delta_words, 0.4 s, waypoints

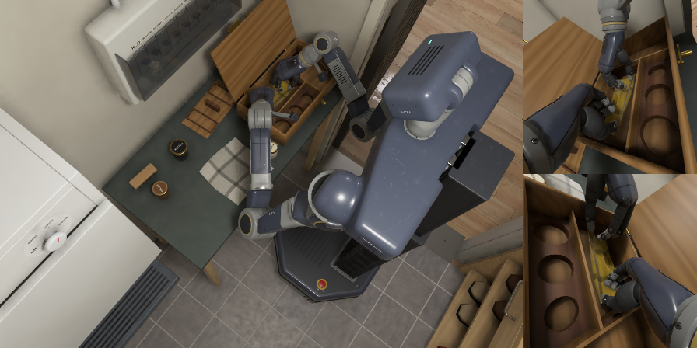R 127 1245 823, -2 100 0, -98 -2 -17, 16, tips 15 32 124, 21 62 126, 4 63 125, -13 63 122, -27 64 109. L 57 1209 718, 2 98 19, -7 19 -98, 17, tips 13 -30 125, 21 -62 125, 4 -62 125, -13 -63 121, -27 -65 109. Base. Camera 2120, 3 93 36, 100 -3 0

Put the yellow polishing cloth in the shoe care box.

R right 2 down 3 away 1 tipaway 0 open 8t497492501i500500500m500500500r500500500l499499501 L right 2 near 2 tipaway 5 cw 12 tipright 1 open 3t497504501i500500500m500501500r500500500l500500500 B500500500
